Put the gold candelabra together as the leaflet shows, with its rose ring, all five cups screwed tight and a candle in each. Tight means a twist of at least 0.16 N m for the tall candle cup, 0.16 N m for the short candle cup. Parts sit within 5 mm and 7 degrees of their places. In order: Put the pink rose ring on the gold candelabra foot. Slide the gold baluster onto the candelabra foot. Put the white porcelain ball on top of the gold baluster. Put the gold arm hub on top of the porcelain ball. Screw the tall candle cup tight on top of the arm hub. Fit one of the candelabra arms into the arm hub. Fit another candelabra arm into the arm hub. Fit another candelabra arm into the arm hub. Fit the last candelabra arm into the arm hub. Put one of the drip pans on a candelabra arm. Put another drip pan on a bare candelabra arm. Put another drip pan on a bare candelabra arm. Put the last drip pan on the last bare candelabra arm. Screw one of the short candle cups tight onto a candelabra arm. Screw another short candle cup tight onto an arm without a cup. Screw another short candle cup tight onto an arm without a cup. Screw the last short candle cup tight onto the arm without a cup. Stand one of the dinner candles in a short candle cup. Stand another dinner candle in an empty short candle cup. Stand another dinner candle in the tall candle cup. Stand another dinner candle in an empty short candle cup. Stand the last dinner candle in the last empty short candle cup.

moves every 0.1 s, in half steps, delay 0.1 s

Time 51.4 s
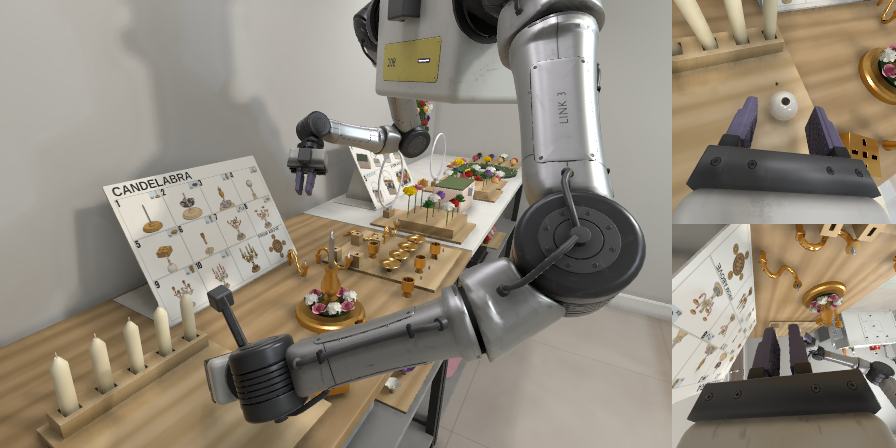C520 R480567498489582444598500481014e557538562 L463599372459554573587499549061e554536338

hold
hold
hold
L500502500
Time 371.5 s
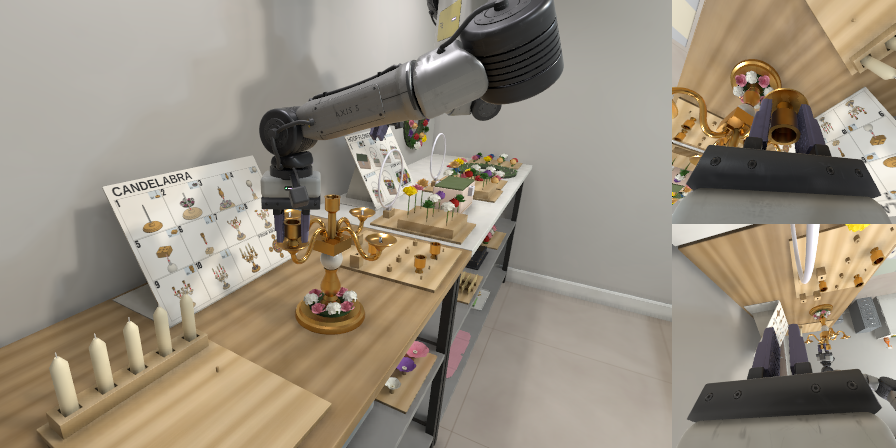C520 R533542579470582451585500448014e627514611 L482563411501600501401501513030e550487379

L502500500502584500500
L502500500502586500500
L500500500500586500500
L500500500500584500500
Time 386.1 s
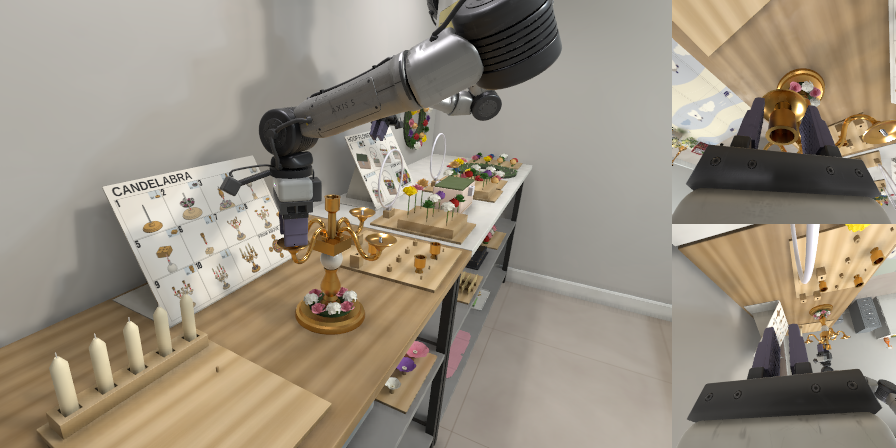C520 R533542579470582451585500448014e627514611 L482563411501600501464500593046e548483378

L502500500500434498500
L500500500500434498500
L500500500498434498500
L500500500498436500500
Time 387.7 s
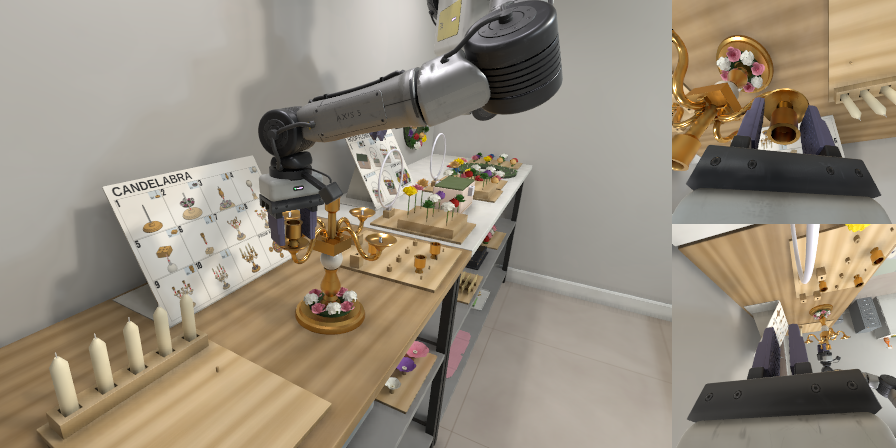C520 R533542579470582451585500448014e627514611 L482563411502600502421503438046e552491380

L500500500498434498500
L500500500500436498500
L500500500500436500500
L502500500498436500500
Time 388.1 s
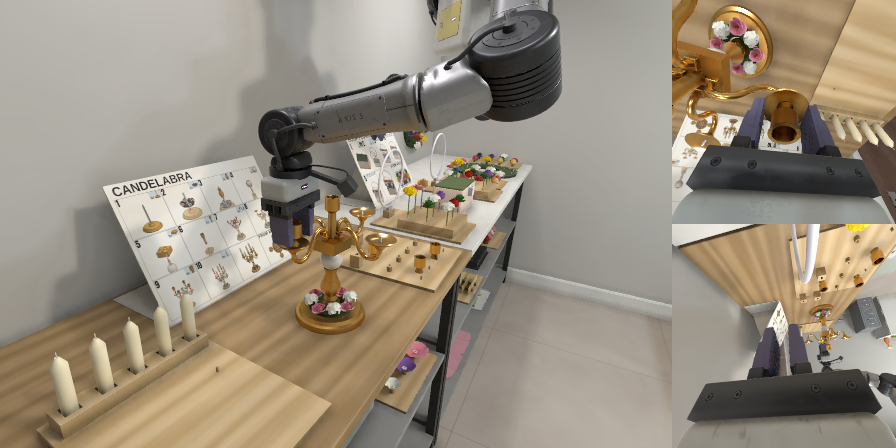C520 R533542579470582451585500448014e627514611 L482563411502600503457503410046e554493381

L500500502498434498500
L500500500500446498500
L500500500500470500500
hold
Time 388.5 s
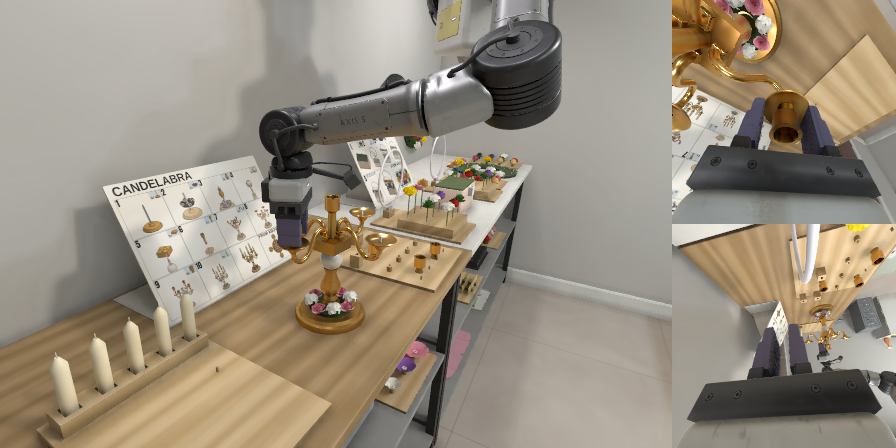C520 R533542579470582451585500448014e627514611 L482563411502600503492503400046e555495383

hold
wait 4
L500500500500500500496
hold
hold
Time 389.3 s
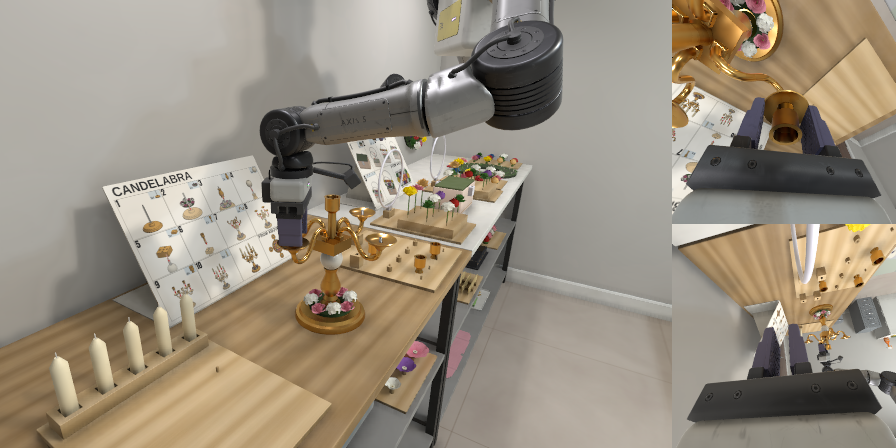C520 R533542579470582451585500448014e627514611 L482563411501600502492503400046e555495383

L500500500500500500496
hold
L500500500500500500496
hold
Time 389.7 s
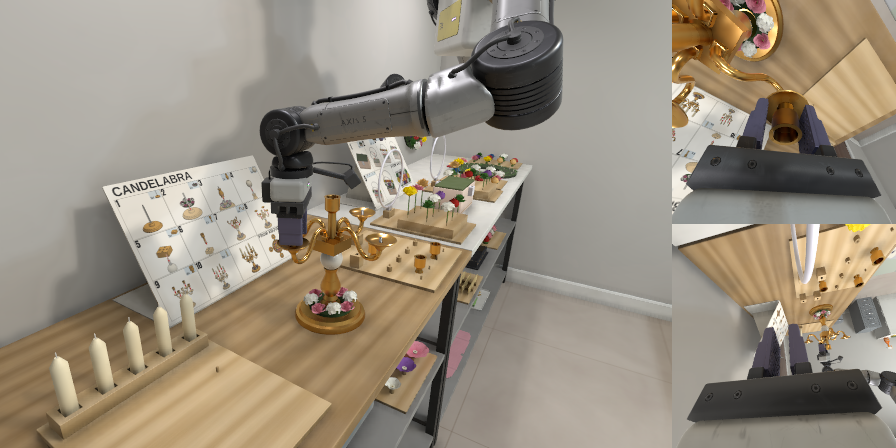C520 R533542579470582451585500448014e627514611 L482563411501600502492503400035e555495383

L500500500500500500496
hold
L500502500500500500496
hold
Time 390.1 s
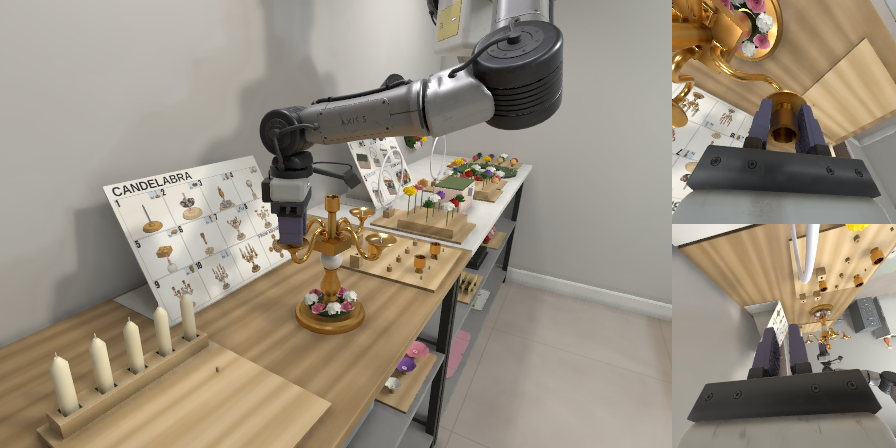C520 R533542579470582451585500448014e627514611 L482563411501600502492502400031e555495383

L500500500500500500496
L500500500500500500505
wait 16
L500500502500516500500
L500500502502546500500
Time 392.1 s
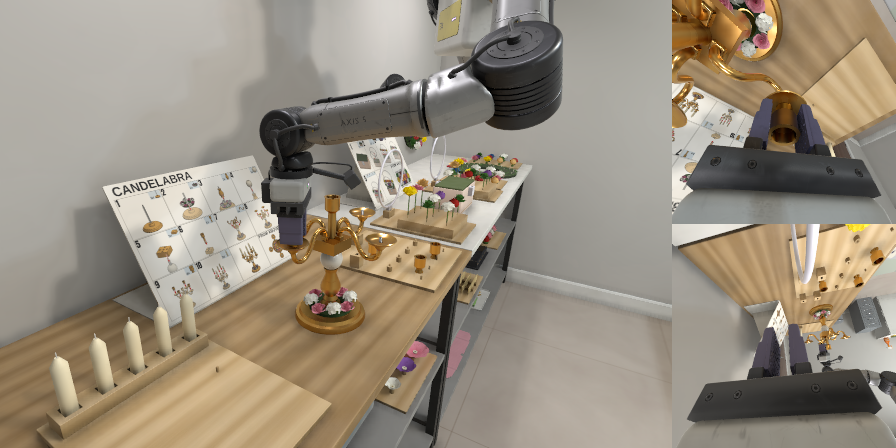C520 R533542579470582451585500448014e627514611 L482563411501600502492502400030e555495383

L500500500502572500500
L500500500502584500500
L500500500502584500500
L500500502502584500500
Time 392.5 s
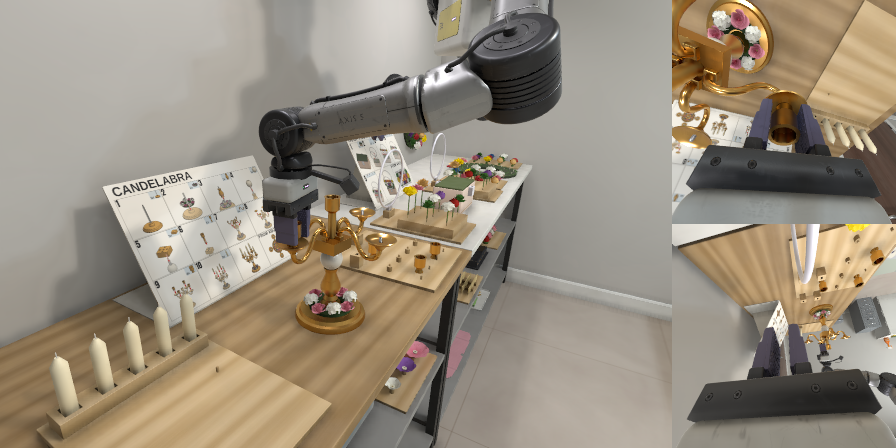C520 R533542579470582451585500448014e627514611 L482563411502600502445502417030e553492381

L500500502504584501500
L502498502504586501500
L502500502502584500500
L502500502502584500500
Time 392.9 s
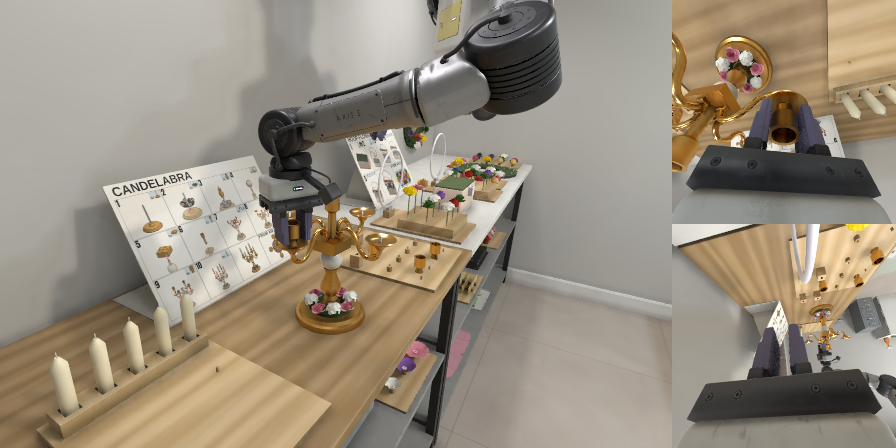C520 R533542579470582451585500448014e627514611 L482563411502600501407502462030e551489380

L500500502502584500500
L500500500502584500500
L500500502502584500500
L500500500502584500500
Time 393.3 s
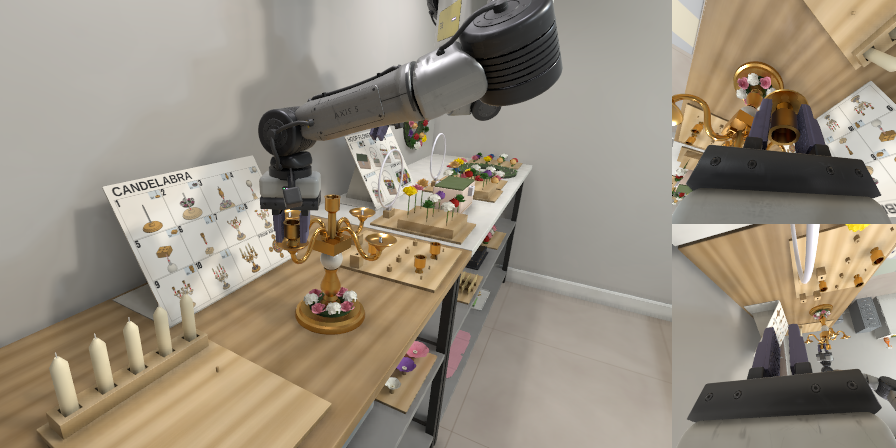C520 R533542579470582451585500448014e627514611 L481563411502600501402501520030e550487379

L502500502500586502500
L502500500500586502500
L502500502502584502500
L500500502502584500500
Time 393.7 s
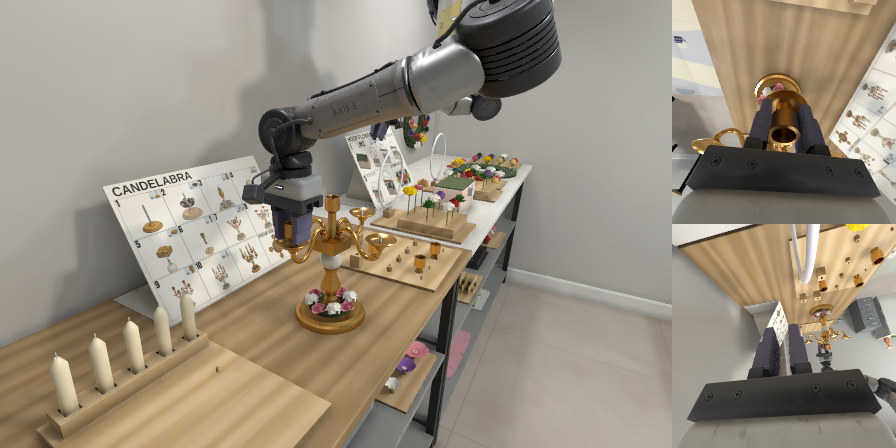C520 R533542578470582451585500448014e627514611 L481563411501600501431501572030e548485378

L500500502502586500500
L500500500502586502500
L502500500502584502500
L502500500502568502500
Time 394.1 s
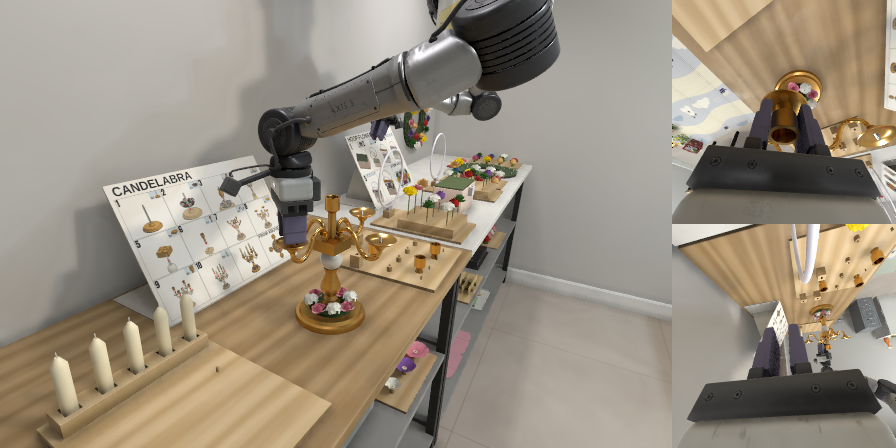C520 R533542579470582451585500448014e627514611 L481563411501600501484499599030e547483377

L500500502502538500500
hold
hold
L502500502500500500500
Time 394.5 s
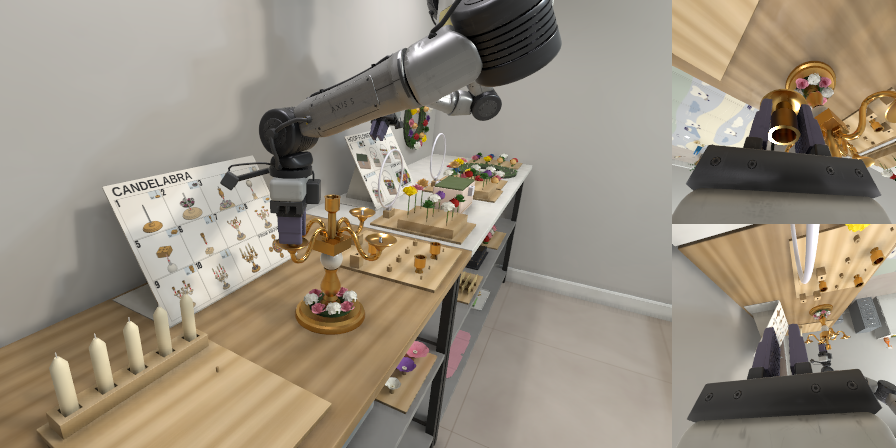C520 R533542579470582451585500448014e627514611 L481563411501600501508499600030e547482377

hold
hold
L500500500500500500517
hold
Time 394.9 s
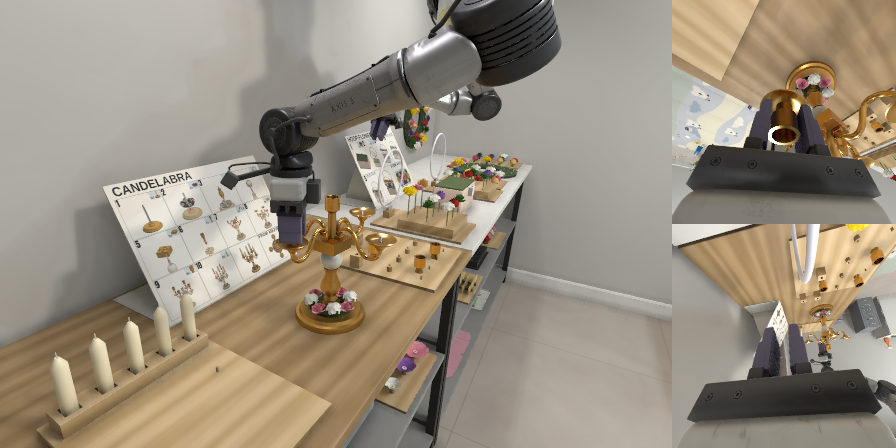C520 R533542578470582451585500448014e627514611 L481563411501600501508499600030e547482377

hold
hold
hold
hold
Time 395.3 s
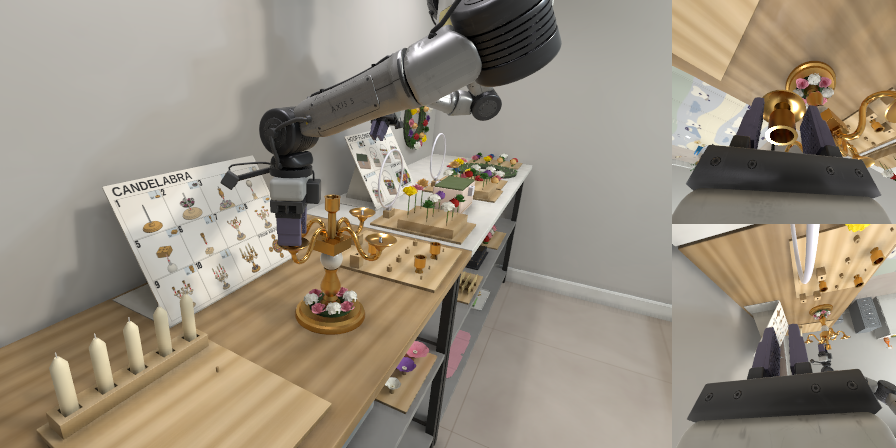C520 R533542579470582451585500448014e627514611 L481563412501600501508499600047e547482377

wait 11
L500500500500488500500
L500500500500464500500
L502500500500444498500
L502500500500436498500
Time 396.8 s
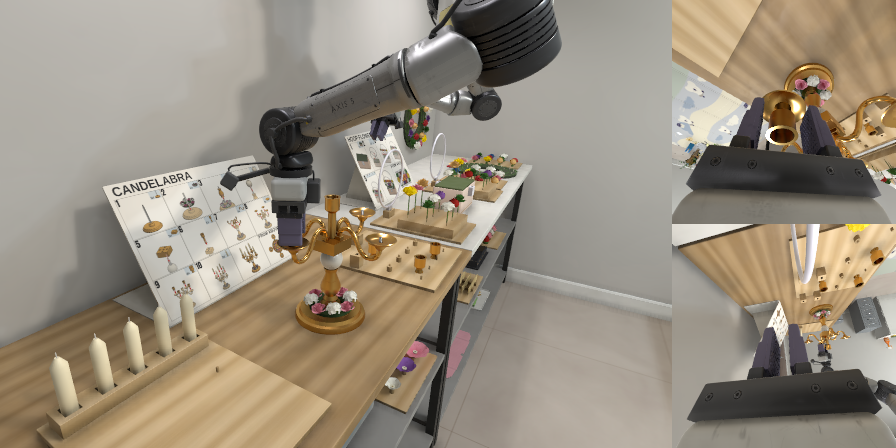C520 R533542579470582451585500448014e627514611 L481563411501600501492499600047e548483377

L500500500498434500500
L500500500498434500500
L500500500498434498500
L500500500500434498500
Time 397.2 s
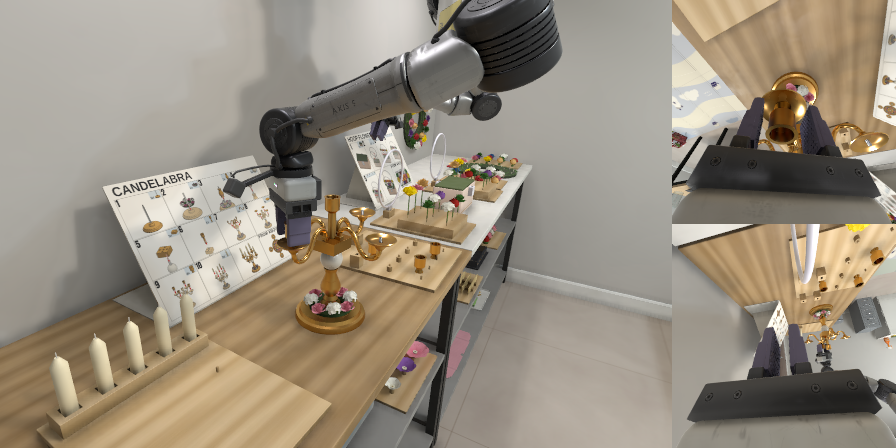C520 R533542579470582451585500448014e627514611 L482563412501600501448500585047e548484378

L500500500500434500500
L500500498500434500500
L500500500498436498500
L500500500498436498500
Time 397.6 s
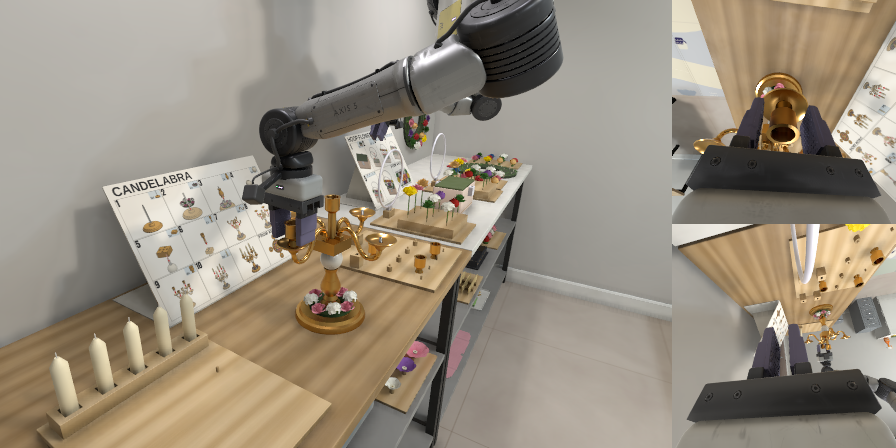C520 R533542579470582451585500448014e627514611 L482563411501600501415501553047e549486379

L500502500498434498500
L500500498500434500500
L498500500500434500500
L500500500498436498500
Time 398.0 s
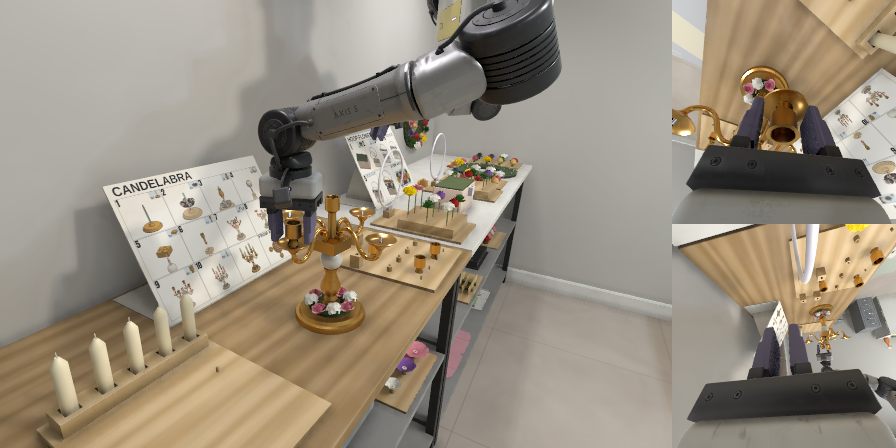C520 R533542579470582451585500448014e627514611 L482563411502600502400502509047e551488379

L500500500498436498500
L500500500498434500500
L500500500500434500500
L502502502500434498500
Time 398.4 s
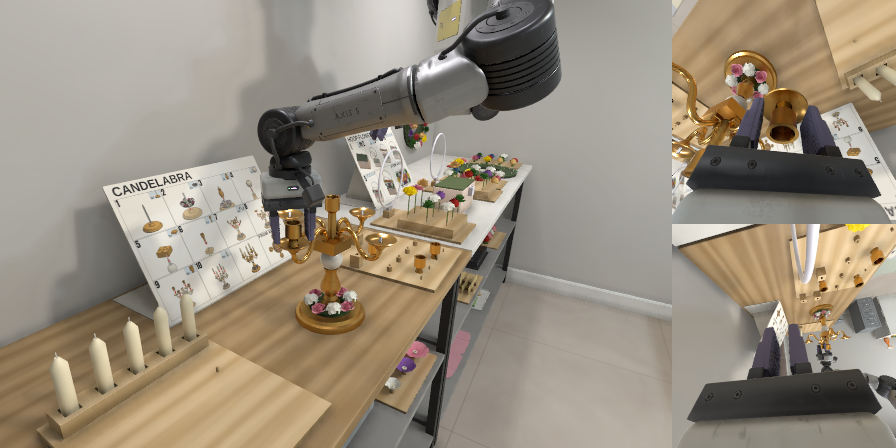C520 R533542579470582451585500448014e627514611 L482563411502600501407502463047e552490380

L500500502500436498500
L500500500498436498500
L500500500498434500500
L500500500498434500500
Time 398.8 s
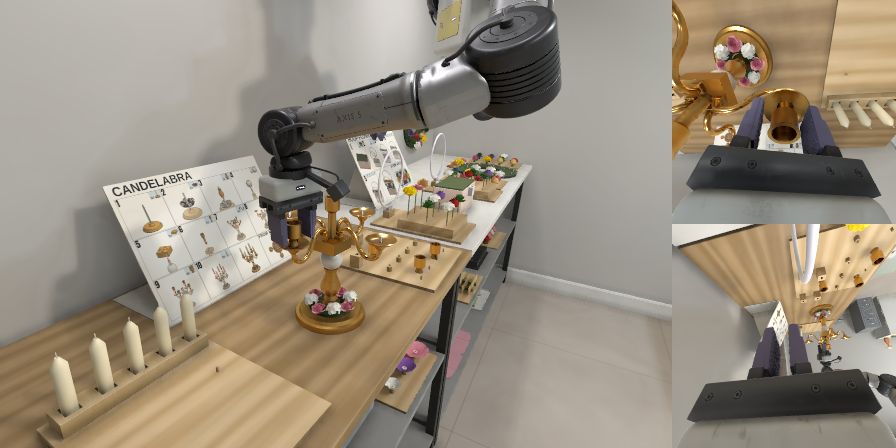C520 R533542579470582451585500448014e627514611 L482563411503600502433503426047e553492381

L500500500500436498500
L498500500500436498500
L498500500500434500500
L500500500498446500500
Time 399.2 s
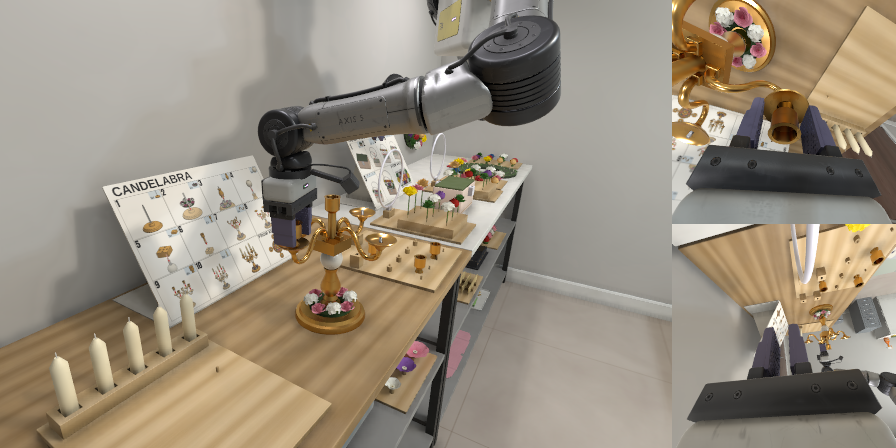C520 R533542579470582451585500448014e627514611 L481563411502600503473503404047e554495383

L502500500498470500500
hold
hold
hold
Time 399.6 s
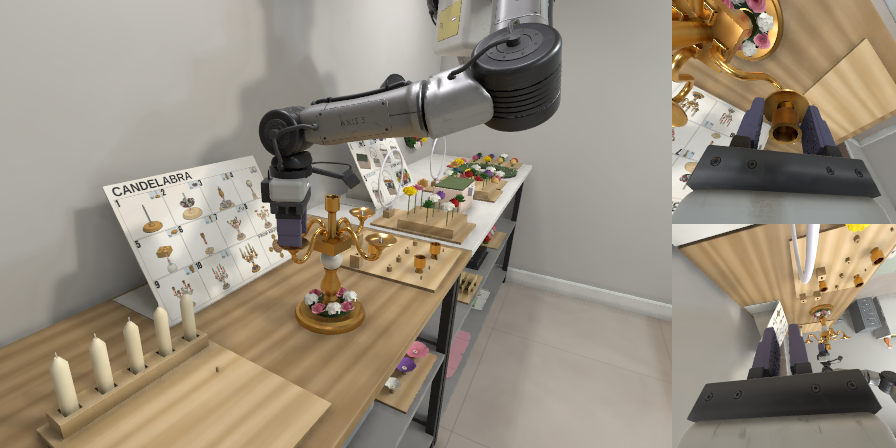C520 R533542579470582451585500448014e627514611 L482563411502600502493503400047e555496383

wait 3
L500500500500500500496
hold
hold
L500500500500500500496
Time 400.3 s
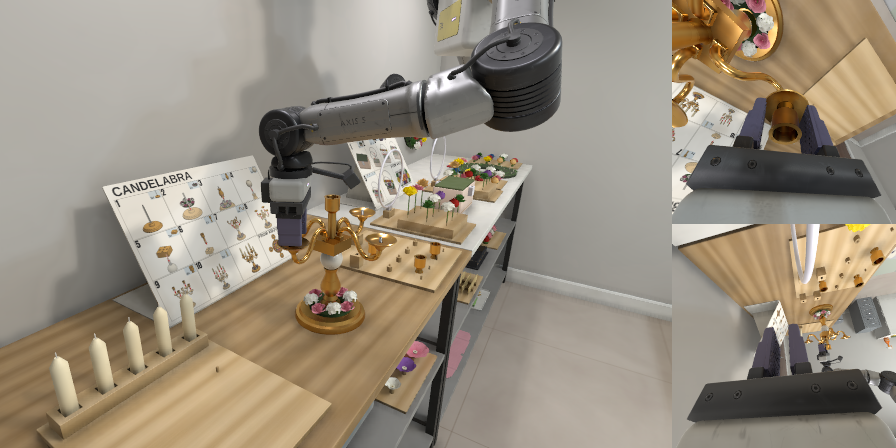C520 R533542579470582451585500448014e627514611 L482563411502600502492502400043e555496383

hold
L500500500500500500496
hold
L500500500500500500496
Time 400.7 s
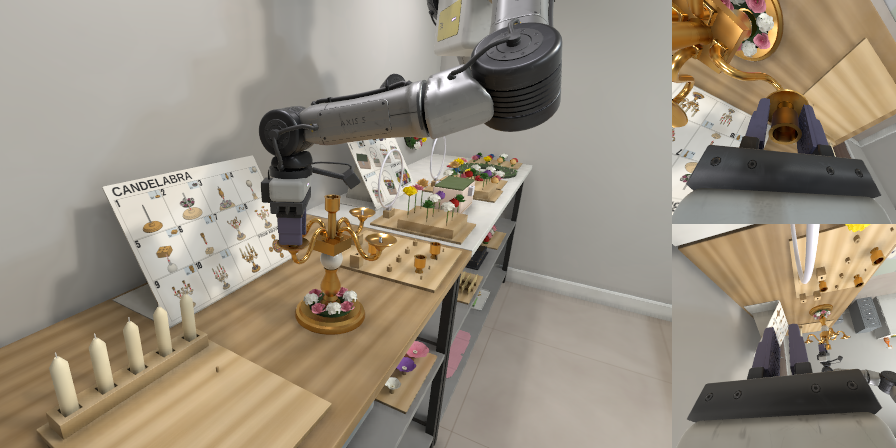C520 R533542579470582451585500448014e627514611 L482563411502600502492502400035e555496383

hold
L500500500502500500496
hold
L500500500500500500496
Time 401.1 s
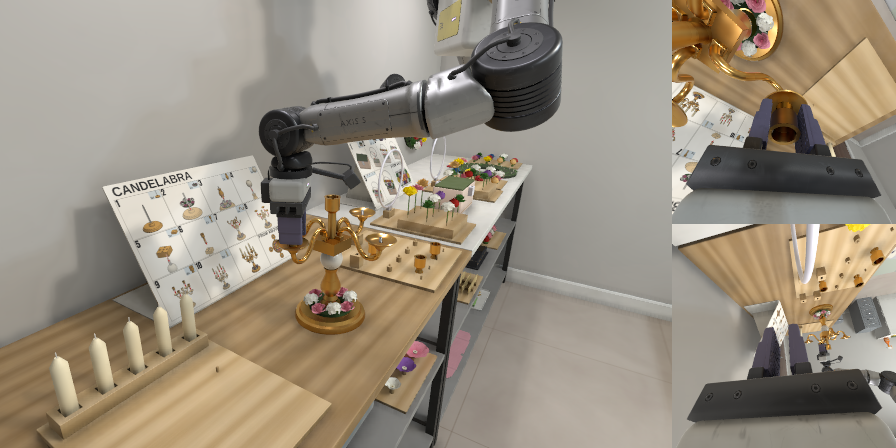C520 R533542579470582451585500448014e627514611 L482563411501600503492503400030e555496383

hold
L500500502500500500505
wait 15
L502500500500516500500
L502500500500546500500
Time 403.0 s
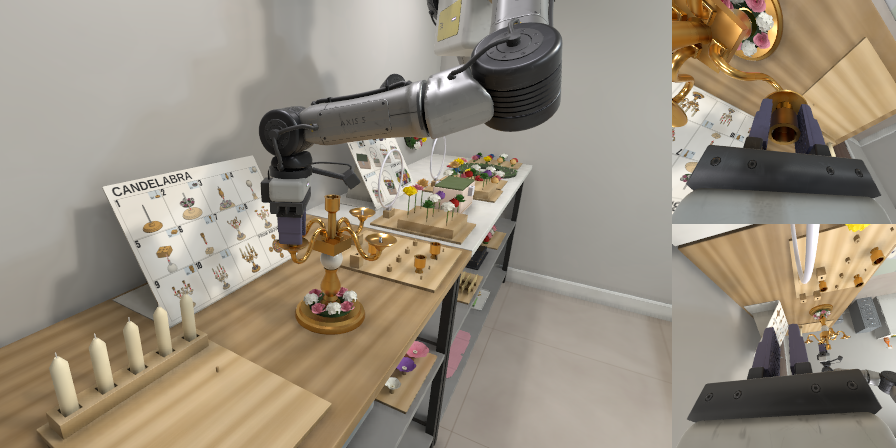C520 R533542579470582451585500448014e627514611 L481563411501600502492502400030e555495383

L500500500502572500500
L500500502502584500500
L500500502502584500500
L500500502502584500500
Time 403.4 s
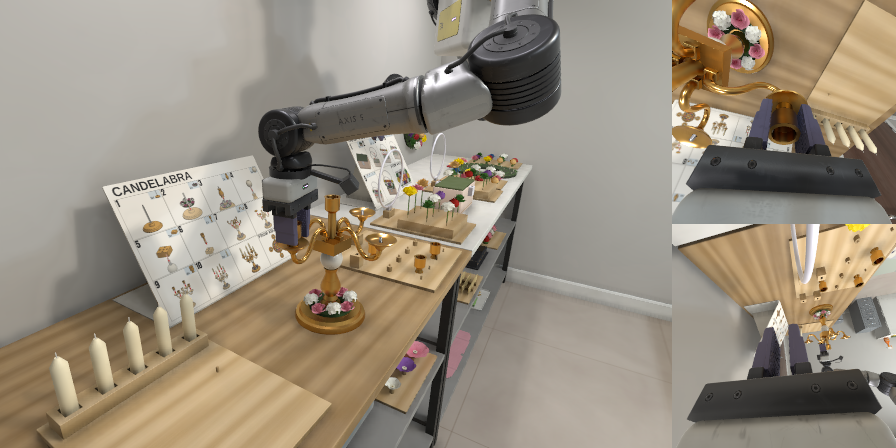C520 R533542579470582451585500448014e627514611 L482563411502600501445502417030e553492381

L502500502502584500500
L502498502504584501500
L502498500504584501500
L502500500502586500500
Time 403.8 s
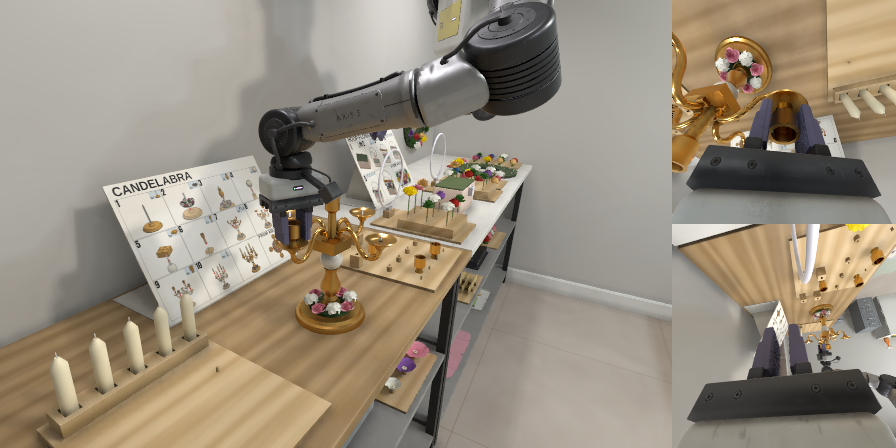C520 R533542578470582451585500448014e627514611 L482563411502600501408502462030e551489380

L500500502502586500500
L500500502502584500500
L500500500502584500500
L502500498500584502500
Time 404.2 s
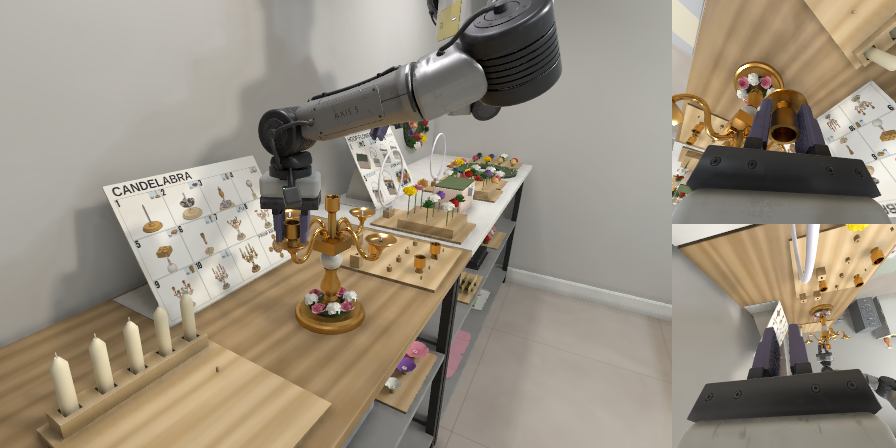C520 R533542579470582451585500448014e627514611 L481563412502600501402501521030e550487379

L500500500500584502500
L500500500502584502500
L500500500502584500500
L500500500502586500500
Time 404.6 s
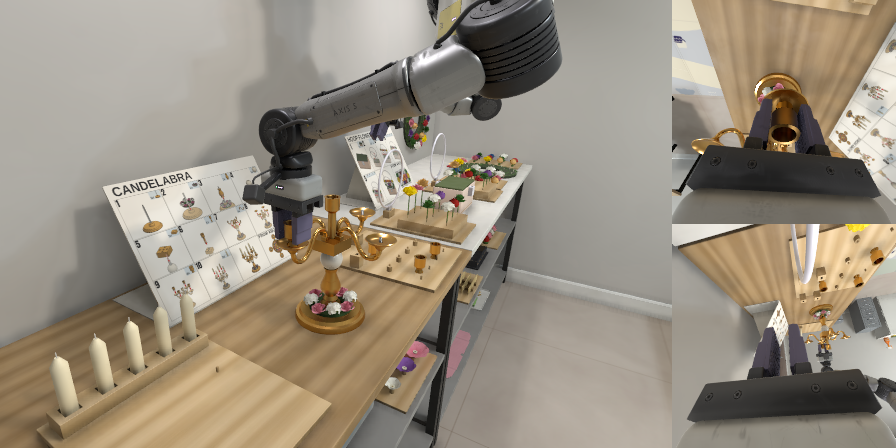C520 R533542579470582451585500448014e627514611 L482563411501600501431500572030e549485378

L500500500502586502500
L500500500502584502500
L502500500502584502500
L500500500502570502500
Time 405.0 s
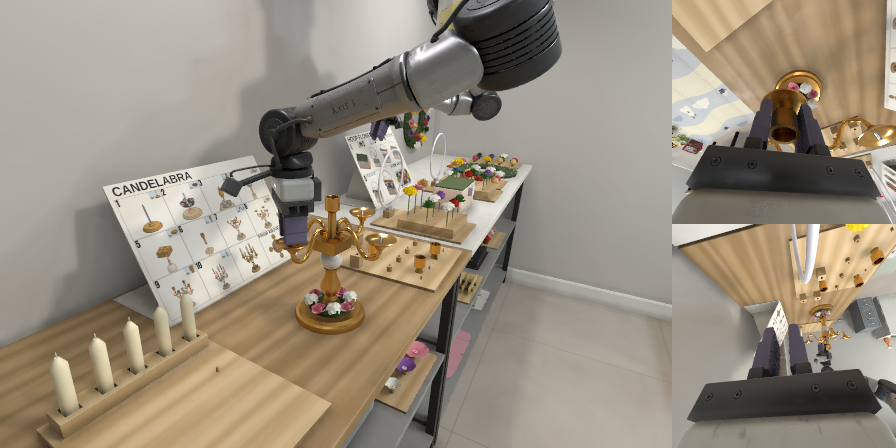C520 R533542579470582451585500448014e627514611 L482563411501600501483499599030e548483377

L500500500500538500500
L500500500500512500500
hold
hold
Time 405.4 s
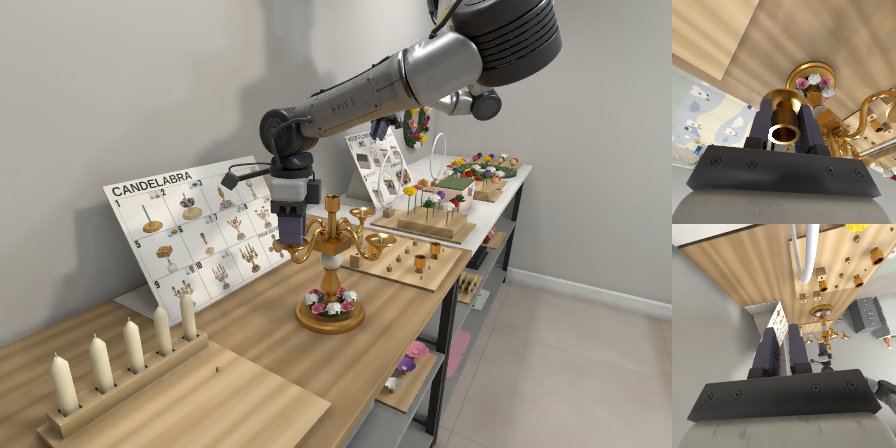C520 R533542579470582451585500448014e627514611 L482563411501600501508499600030e547482377

L500500500500500500517
hold
hold
hold
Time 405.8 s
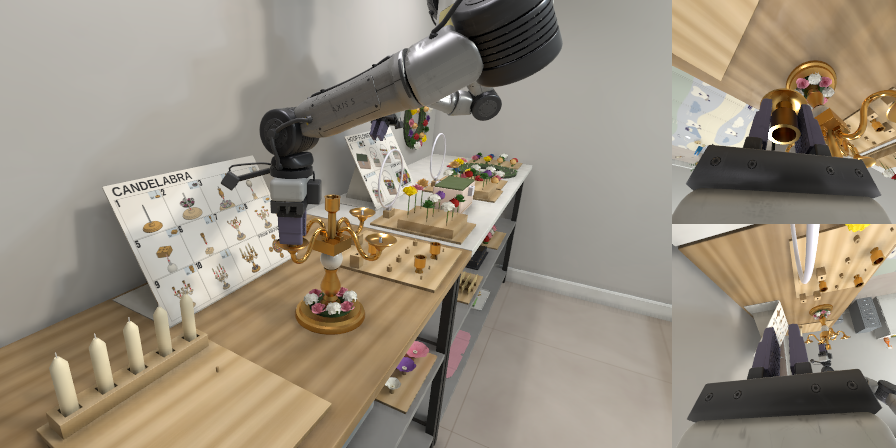C520 R533542579470582451585500448014e627514611 L482563411501600501508499600040e547482377

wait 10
L500500500500500500496
hold
hold
hold
hold
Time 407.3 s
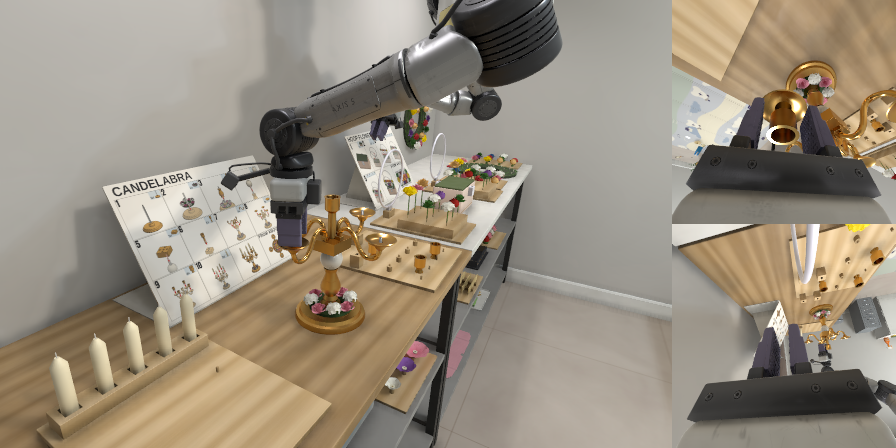C520 R533542579470582451585500448014e627514611 L482563411501600501508499600043e547482377

L500500500500500500496
hold
L500500500500500500496
hold
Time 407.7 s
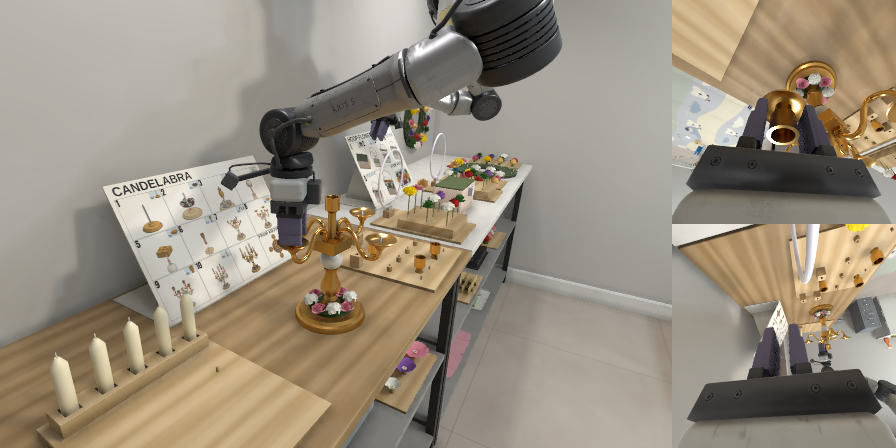C520 R533542579470582451585500448014e627514611 L482563411501600501508499600035e547482377

L500500500500500500496
hold
L500500500500500500496
hold
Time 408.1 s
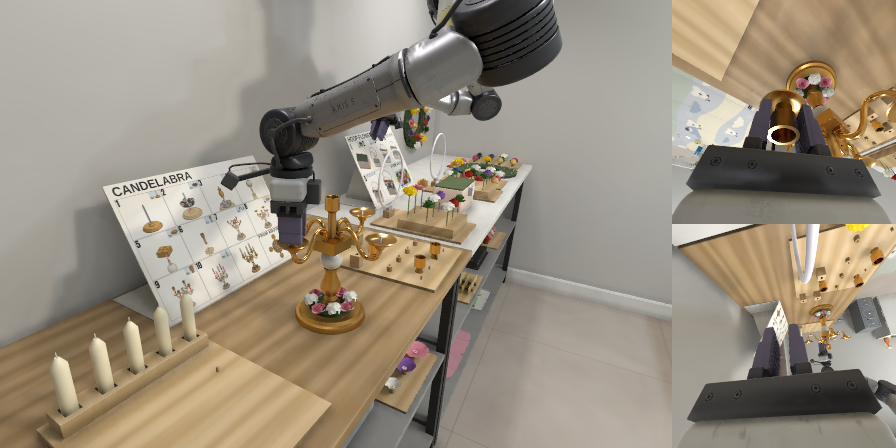C520 R533542579470582451585500448014e627514611 L482563411501600501508499600030e547482377

L502500502500500500496
hold
hold
L500500500502500500505
hold
